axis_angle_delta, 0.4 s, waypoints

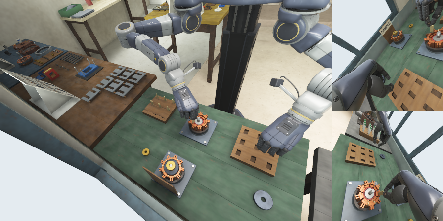R 453 -15 924, 6 9 -99, 57 81 11, 0, tips 15 42 124, 16 54 125, 7 45 65, -10 42 58, -22 41 53. L 462 254 932, 0 0 -100, -91 43 0, 5, tips 15 -33 124, 16 -61 125, 7 -44 74, -10 -40 66, -22 -39 60. Base. Camera 780 165 1441, -46 -45 -77, -53 83 -17

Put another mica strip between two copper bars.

right position: 0.0 -0.2 -0.4; rotation: -0.45 0.73 0.52 1.1; thumb: 0.1 0.7 -0.2; index: 0.1 -0.8 -0.3; middle: 0.0 0.0 0.0; ring: -0.1 0.0 0.0; little: 0.0 0.0 0.0
left position: 0.0 0.0 0.0; gripper: 0.4; thumb: 0.0 0.0 0.0; index: 0.0 0.1 0.0; middle: 0.0 0.0 0.0; ring: 0.0 0.0 0.0; little: 0.0 0.0 0.0
base: 0.0 0.0 0.0
